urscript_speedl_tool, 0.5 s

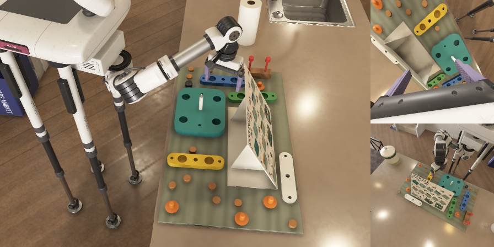R 143 888 961, 0 100 0, -88 -1 47, 110. Base. Camera 1226, 1 76 65, 100 -1 0

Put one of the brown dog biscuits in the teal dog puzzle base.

speedl(in_tool([-0.034, -0.087, 0.000, 0.00, -0.01, 0.64]), a=5)
rq_move(0)
set_base([0.000, 0.000, 0.000])
